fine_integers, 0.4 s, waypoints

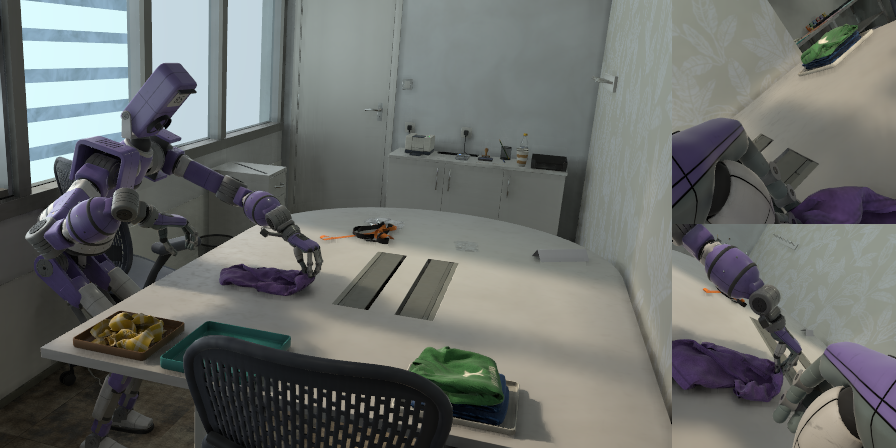R 424 -372 194, 23 26 -94, 62 70 34, 28, tips 15 25 124, 21 68 126, 4 68 125, -12 69 122. L 741 -82 60, 28 -14 -95, -85 43 -32, 0, tips 15 -36 125, 22 -51 126, 4 -52 125, -12 -47 122. Base. Camera 1195 -2109 782, -18 95 -26, 98 20 6
42354,-37243,19351,10572,27858,4929,2828,1516,2504,12421,2107,6837,12567,390,6827,12511,-1243,6882,12187,74106,-8211,6003,-15430,25063,-4089,25,1539,-3599,12534,2188,-5059,12577,443,-5189,12477,-1239,-4705,12174,0,0,0

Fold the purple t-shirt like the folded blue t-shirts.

42361,-37254,19344,10567,27854,4946,2841,1527,2482,12423,2104,6841,12565,392,6784,12506,-1241,6886,12184,76299,-8109,4818,-15621,24773,-4310,0,1844,-6870,11047,1926,-3104,11680,475,-4481,12123,-1202,-4736,12126,7,9,-1
